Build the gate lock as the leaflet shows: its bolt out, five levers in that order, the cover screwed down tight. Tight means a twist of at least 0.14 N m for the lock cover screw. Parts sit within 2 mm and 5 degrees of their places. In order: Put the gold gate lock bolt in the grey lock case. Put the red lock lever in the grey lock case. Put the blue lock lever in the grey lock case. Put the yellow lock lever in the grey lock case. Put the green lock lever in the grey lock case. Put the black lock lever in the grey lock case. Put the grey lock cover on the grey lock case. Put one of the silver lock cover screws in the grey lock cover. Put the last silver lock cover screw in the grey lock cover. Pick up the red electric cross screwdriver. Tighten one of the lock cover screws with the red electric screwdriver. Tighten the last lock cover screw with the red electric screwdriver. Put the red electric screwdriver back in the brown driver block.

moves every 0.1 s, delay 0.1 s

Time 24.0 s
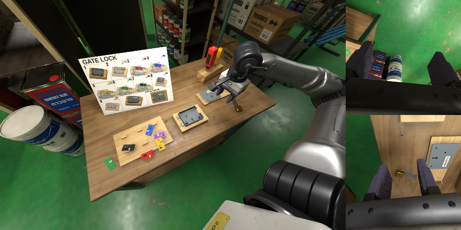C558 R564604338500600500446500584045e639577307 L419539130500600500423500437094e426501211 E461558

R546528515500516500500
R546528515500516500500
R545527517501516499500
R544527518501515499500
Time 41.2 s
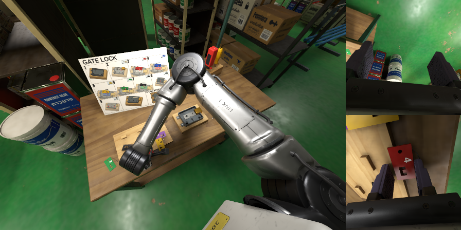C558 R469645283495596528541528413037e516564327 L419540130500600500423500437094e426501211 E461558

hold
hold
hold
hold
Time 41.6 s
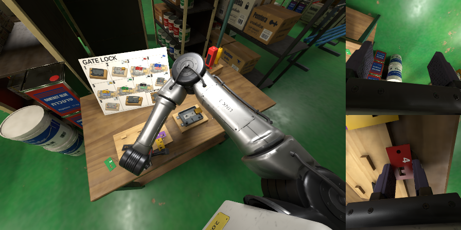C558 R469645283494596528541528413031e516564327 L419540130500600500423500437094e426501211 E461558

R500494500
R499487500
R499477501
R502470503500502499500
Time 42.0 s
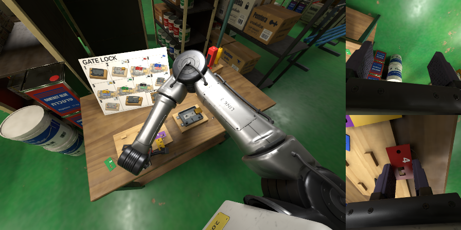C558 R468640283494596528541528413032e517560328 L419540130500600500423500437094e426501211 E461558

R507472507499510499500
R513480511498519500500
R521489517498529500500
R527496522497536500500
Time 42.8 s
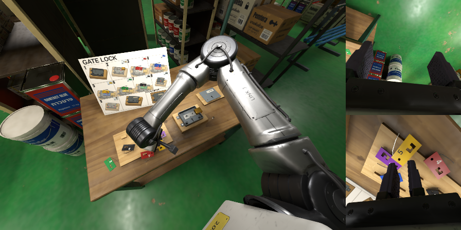C558 R487631299515598515456520413017e542557338 L419539130500600500423500437094e426501211 E461558

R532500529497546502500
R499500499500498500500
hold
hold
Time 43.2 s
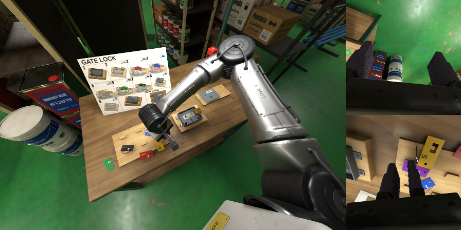C558 R490631302516598510442518421017e547558339 L419540130500600500423500437094e426501211 E460558

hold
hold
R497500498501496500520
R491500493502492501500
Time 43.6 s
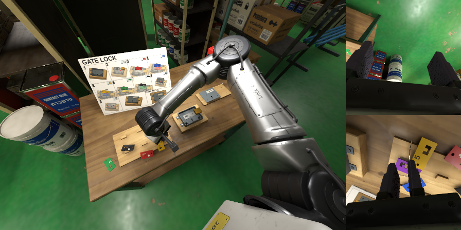C558 R490631302516598511444519420017e546557339 L419540130500600500423500437094e426501211 E461558

R486500487503485501500
R483500483505478501500e471493491
R478501479506473501500e465493488
R475501477506470501500e464494486
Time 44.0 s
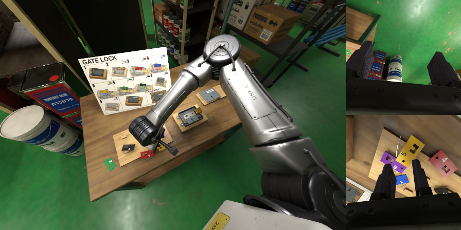C558 R483631295510597522469524408038e535555335 L419540130500600500423500437094e426501211 E461558

R475500476506469501500
R476499476506470502500
R478502478506473502500
R481508482505478501500
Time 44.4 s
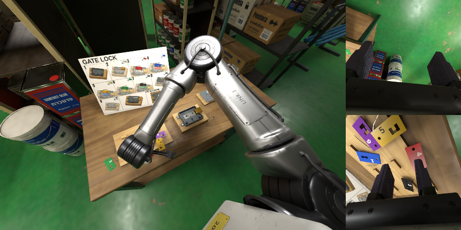C558 R472631285496595532511532406037e521554329 L419539130500600500423500437094e426501211 E461558

R488518490503486501500
R495524497
R499521502500499500500
R499514503
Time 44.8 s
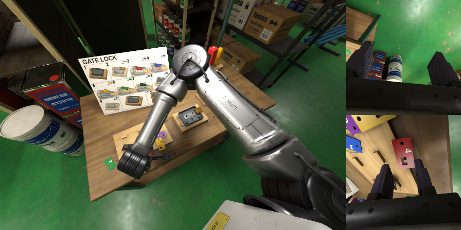C558 R469639283491594534522535409037e515559327 L419539130500600500423500437094e426501211 E461558

R499507502
hold
hold
hold
R500503501499499501500
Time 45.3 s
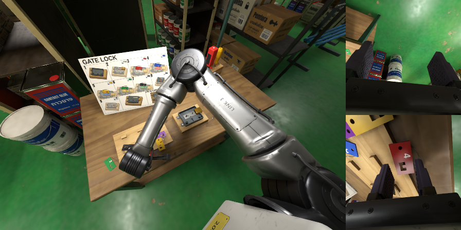C558 R469641283491594534522535409037e515560327 L419539130500600500423500437094e426501211 E461558

R500507502
R501509502
R500508502
hold
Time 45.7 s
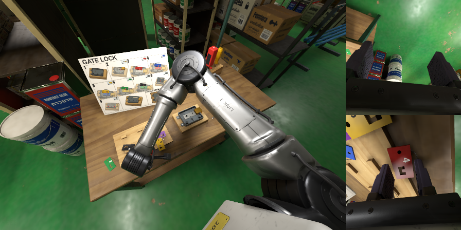C558 R469644284490594533523534409037e516563327 L419539130500600500423500437094e426501211 E461558

hold
R500500501500500500480
hold
hold
hold
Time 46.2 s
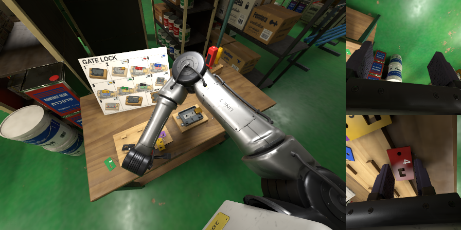C558 R469644284490594533523534409031e516563327 L419539130500600500423500437094e426501211 E461558

hold
hold
R500495500
R500488500
R500476500
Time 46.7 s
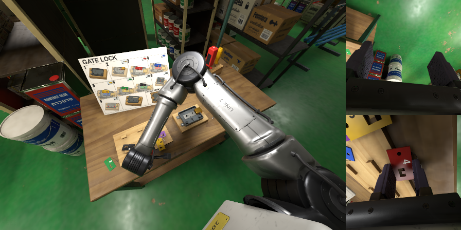C558 R469643284490594533523534409031e517561328 L419539130500600500423500437094e426501211 E461558

R501468501499502500500
R507471506498509501500
R514479512498517501500
R522488518497527500500
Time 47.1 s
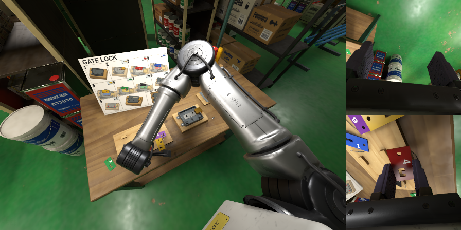C558 R471631286492594532514533407031e523554330 L419539130500600500423500437094e426501211 E461558

R527495521495535500500e529499514
R530499524495539501500e534502515
R531500526495541501500e540504516
R531502526494542501500e542507514
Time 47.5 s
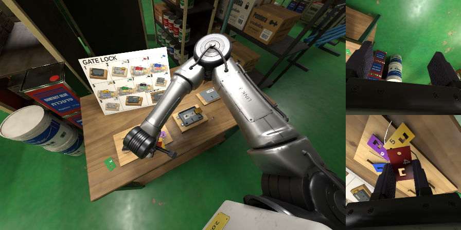C558 R483629296506596526465526410031e537555336 L419540130500600500423500437094e426501211 E461558

R530502526494543501500
R530502526494543501500
R531501527495542501500
R530500527497542502500
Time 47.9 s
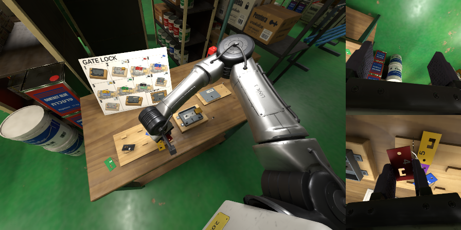C558 R496630307516598509417518448031e558559341 L419540130500600500423500437094e426501211 E461558

R529499528498542504500e553503501
R528499528499542505500e554502498
R528500527500542506500e551505494
R528501527501542505500e551507492
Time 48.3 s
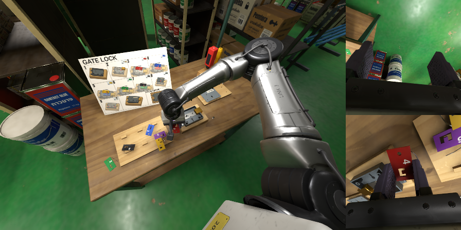C558 R509630319511599497401512507031e581560340 L419540130500600500423500437094e426501211 E461558

R529500528501542505500e551508489
R529499528501542506500e549507486
R528500527501541506500
R523499523501536504500
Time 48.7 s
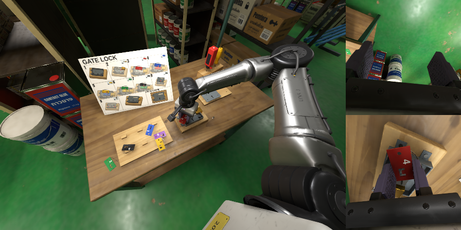C558 R521630330500600494424503565031e602564334 L419539130500600500423500437094e426501211 E461558

R518499519501530503500
R511503513500519503500
R506507506500510502500
R503505502
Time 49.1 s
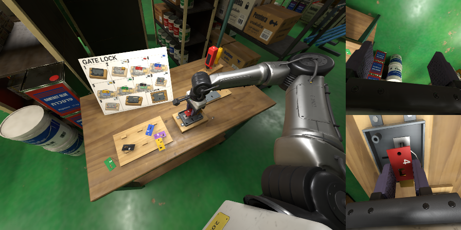C558 R528631337493600496453500588031e610566331 L419539130500600500423500437094e426501211 E461558

hold
hold
hold
R500501499500500499500
R499502499
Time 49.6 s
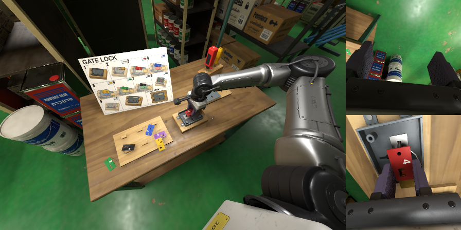C558 R528631338493600497455500589031e610566331 L419539130500600500423500437094e426501211 E461558

R498503498501500499500
R498504498501500499500
R499505498
R500505499
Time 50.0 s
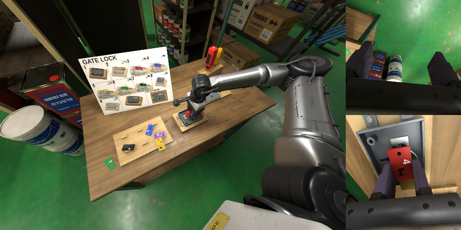C558 R528633337495600497455500589031e609567332 L419539130500600500423500437094e426501211 E461558

R500505500
R501505500500500499500
R501506499
R501506499
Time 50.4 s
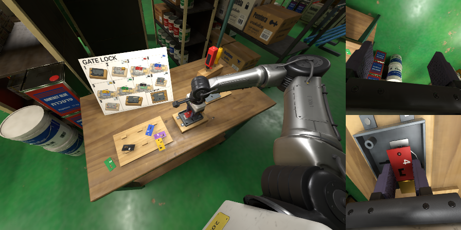C558 R528635337495600498455500589031e609567332 L419539130500600500423500437094e426501211 E461558

R501506499
R501506499
R501505499
R501504499
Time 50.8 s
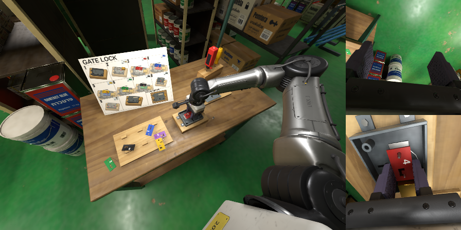C558 R528637337495600498455500589031e608568332 L419539130500600500423500437094e426501211 E461558

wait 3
R501500499500500500514
R501500499500500500506
hold
hold
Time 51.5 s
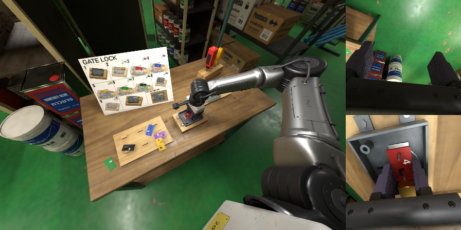C558 R528638337494600498455499590031e608568332 L419539130500600500423500437094e426501211 E461558

hold
R500500500
hold
hold
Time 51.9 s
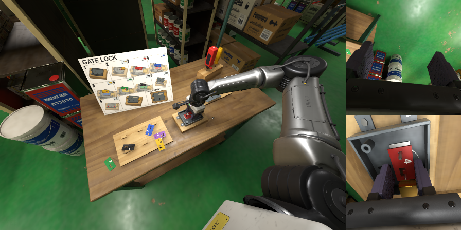C558 R528638337495600498455500589037e608568332 L419539130500600500423500437094e426501211 E461558

hold
R500495500
R500489500
R500482501e503492498
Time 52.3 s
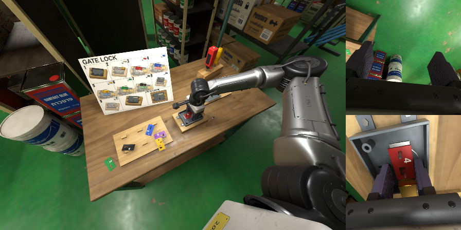C558 R528636337495600498455500589037e609568332 L419539130500600500423500437094e426501211 E461558

R497479500500498500500
R482481494500492499500
R466488488501485498500
R453495485502480498500
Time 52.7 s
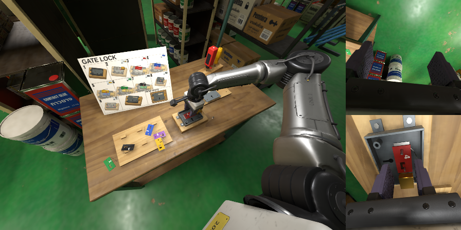C558 R523628335496600498448500585037e606564333 L419539130500600500423500437094e426501211 E461558

R448500484502477498500e442490518
R447501482502476498500e436489514
R446499481502477498500
R447499481502477498500
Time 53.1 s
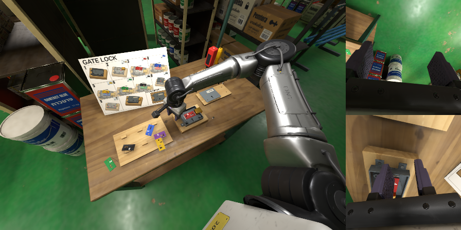C558 R498628327500600500420500560037e575559341 L419540130500600500423500437094e426501211 E461558

R448500481502477499500
R449503482502477499500
R453506484502478498500e446501494
R469516489501485499500e463507495
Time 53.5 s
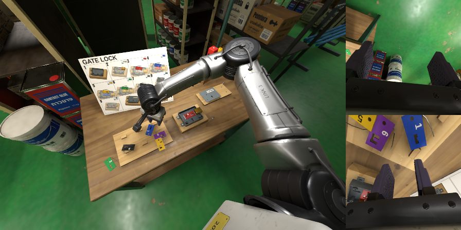C558 R476629320502600504405501530037e550560340 L419539130500600500423500437094e426501211 E461558

R486525495501493500500e480511497
R497525499
R500517500
R499508501
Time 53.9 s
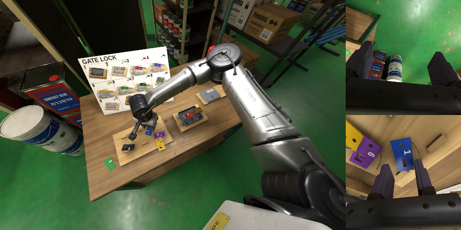C558 R472638318502600505403501524037e544564339 L419539130500600500423500437094e426501211 E461558

hold
hold
hold
R501504500500499500500
R500508501
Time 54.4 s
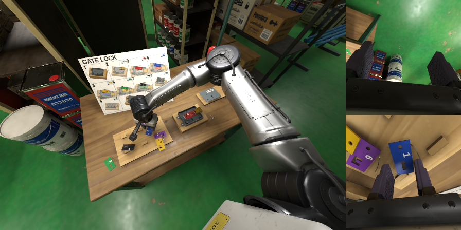C558 R472640319502600505403501523037e544565339 L419539130500600500423500437094e426501211 E461558

R500511501
R499510500500500501500
hold
R500502500
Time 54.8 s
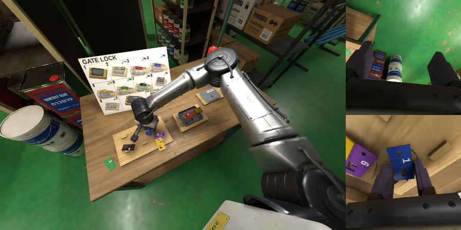C558 R472643319501600505403500523037e544567339 L419539130500600500423500437094e426501211 E461558

hold
R500500500500500500481
hold
hold
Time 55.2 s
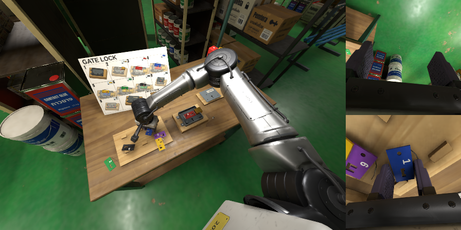C558 R472643319501600505403500523033e544567339 L419539130500600500423500437094e426501211 E461558

hold
hold
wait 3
R501494500
R501486500
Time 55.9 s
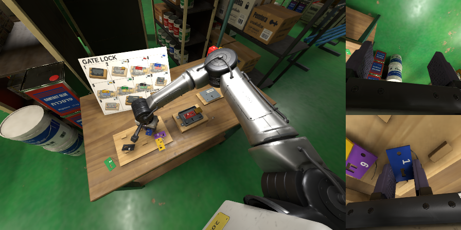C558 R472643319501600505403500523031e544567339 L419539130500600500423500437094e426501211 E461558

R502475502500501500500
R507468504500504500500
R525474508499511501500
R543486512498518502500
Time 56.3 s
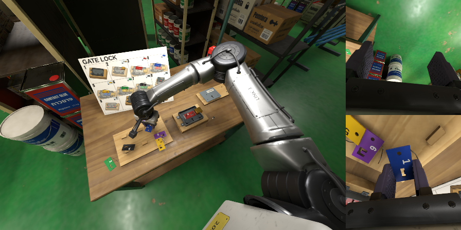C558 R477631320501600504405499530031e551561340 L419539130500600500423500437094e426501211 E461558

R553496515497522502500e560498505
R554500516496523502500e562500501
R552501517496523502500e562504497
R551500518497523502500e560504492
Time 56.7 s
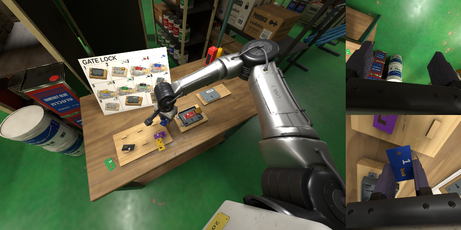C558 R499631327498600500420498560031e578562341 L419540130500600500423500437094e426501211 E461558

R552500519497523501500
R551500518497523502500
R546499516498521502500
R538500514498518501500
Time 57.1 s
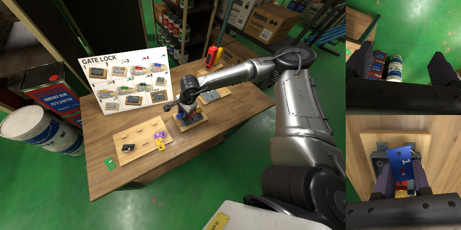C558 R521630334494600497445499583031e603564334 L419539130500600500423500437094e426501211 E461558

R525503509498512501500
R512506505499506500500
R504505502500502500500
hold
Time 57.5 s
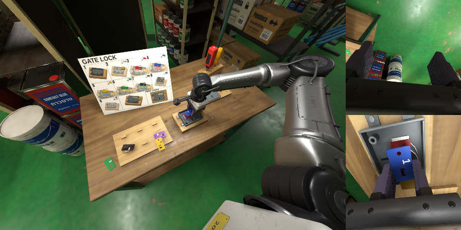C558 R528632337493600496455500589031e610567331 L419539130500600500423500437094e426501211 E461558

hold
hold
R499500500502500500500
R499502500504500501500
R499504500505500501500
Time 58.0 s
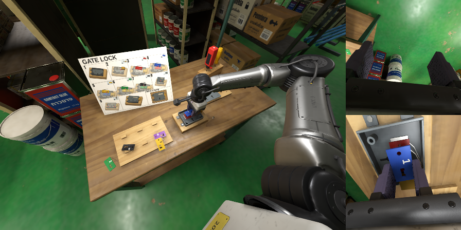C558 R528632337492600499455497589031e611567331 L419539130500600500423500437094e426501211 E461558

R499505500504500501500
R499504500503500501500
R500504500
R500505500
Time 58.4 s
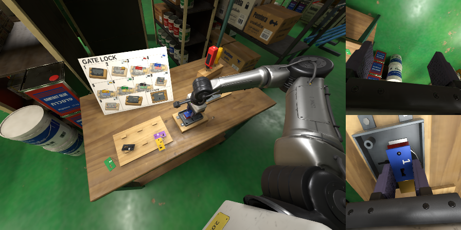C558 R528634337491600503455493589031e611567331 L419539130500600500423500437094e426501211 E461558

R500506500
R500506500
R501505499
R501505499
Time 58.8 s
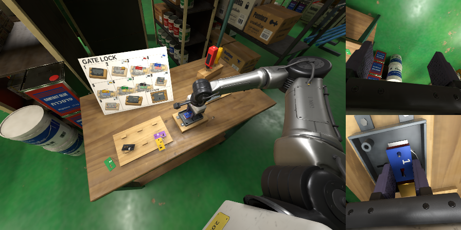C558 R528637337491600504455493589031e610568331 L419539130500600500423500437094e426501211 E461558

R500505499e498499501
R500500499
hold
hold
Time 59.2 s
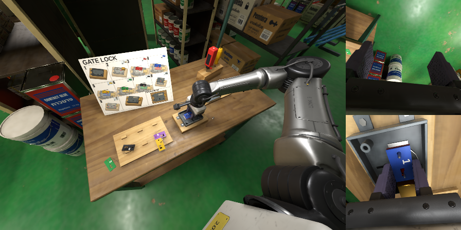C558 R528637337491600504455493589031e610568331 L419540130500600500423500437094e426501211 E461558

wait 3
R500500499500500500515
R500500499500499500506
hold
hold
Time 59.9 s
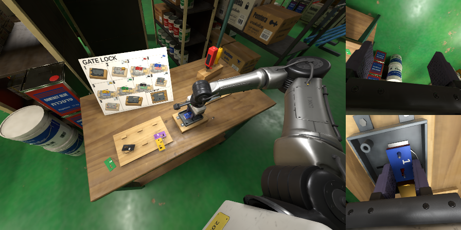C558 R528637337491600504455492589031e610568331 L419540130500600500423500437094e426501211 E461558

hold
hold
R500500501
hold
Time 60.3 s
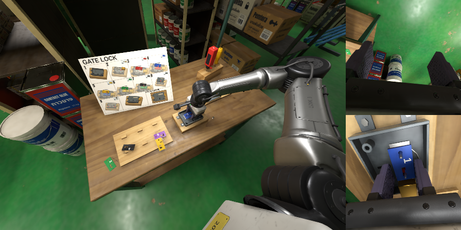C558 R528637337491600504454493589037e610568331 L419540130500600500423500437094e426501211 E461558

hold
hold
R501495500
R501490500
R500483500
